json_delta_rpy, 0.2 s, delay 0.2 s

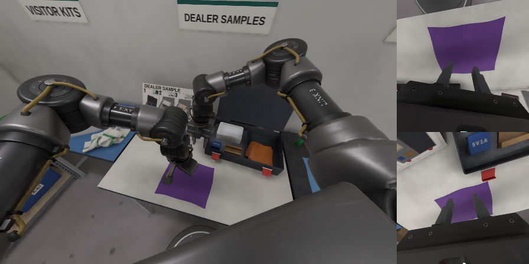R 501 -143 139, -8 7 -99, -64 -76 0, 44. L 383 -44 138, 7 -8 -99, 79 62 0, 44. Base. Head -17 48. Camera 125 -20 666, 64 -20 -74, -29 -96 0

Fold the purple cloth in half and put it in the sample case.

{"right": {"position": {"x": -0.4, "y": -0.8, "z": -0.2}}, "base": {"forward": -13.1, "left": -0.2, "turn_left": 1.8}}
